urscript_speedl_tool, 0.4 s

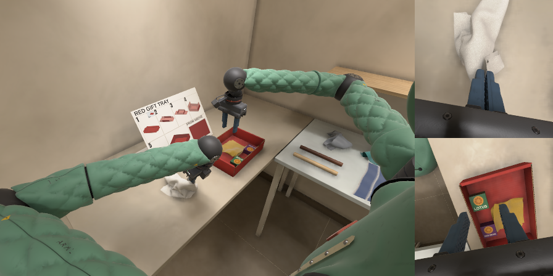R 110 458 731, 0 100 0, -73 0 68, 45. L -39 596 562, -27 93 26, 69 0 73, 2. Base. Camera 701, 2 58 82, 100 -3 0

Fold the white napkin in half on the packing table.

speedl(in_tool([0.000, 0.000, 0.000, 0.00, 0.00, 0.00]), a=5) # right
rq_move(150) # right
speedl(in_tool([-0.155, 0.004, 0.045, 0.00, 0.23, 0.00]), a=5) # left
rq_move(255) # left
set_base([0.000, 0.000, 0.000])
